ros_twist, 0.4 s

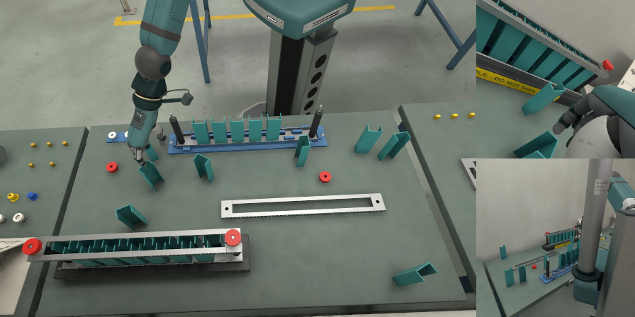R 667 260 162, 0 -2 -100, 92 40 -1, 38, tips 15 10 124, 15 83 126, 6 43 74. Base. Camera 676 716 773, -26 -43 -86, -82 57 -4

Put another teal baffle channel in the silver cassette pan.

twist: {linear: {x: 0.070, y: 0.001, z: -0.026}, angular: {x: 0.07, y: 0.04, z: -0.14}}
gripper: {position: 0.038}
thumb: {thumb_x: 0.000, thumb_y: 0.000, thumb_z: 0.000}
index: {index_x: 0.000, index_y: 0.000, index_z: 0.000}
middle: {middle_x: 0.000, middle_y: 0.000, middle_z: 0.000}
cmd_vel: {linear: {x: 0.000, y: 0.000}, angular: {z: 0.000}}
